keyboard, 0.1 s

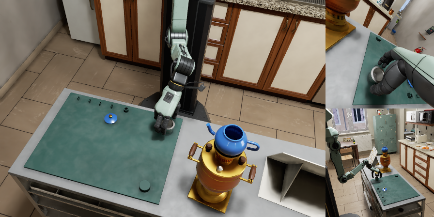R 66 1032 770, 0 100 -1, -56 0 -83, 78, tips 20 8 149, 31 105 150, 8 105 150, -13 48 80. Base. Camera 1093, 3 77 64, 100 -4 0

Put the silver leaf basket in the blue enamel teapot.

> f2 middle 0 -1 0
